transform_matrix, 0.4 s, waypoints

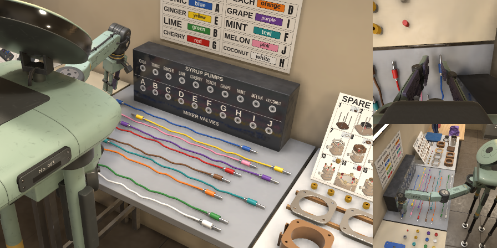R 823 387 79, 1 22 -98, 100 -6 0, 28. Base. Camera -423 -712 923, 73 43 -52, 53 -85 4
matrix: 0.055 0.998 0.010 0.823 0.975 -0.056 0.216 0.387 0.216 -0.002 -0.976 0.079; gripper: 0.028
base: 0.000 0.000 0.000

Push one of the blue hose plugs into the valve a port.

matrix: 0.021 1.000 0.004 0.839 0.976 -0.021 0.217 0.352 0.217 -0.001 -0.976 0.050
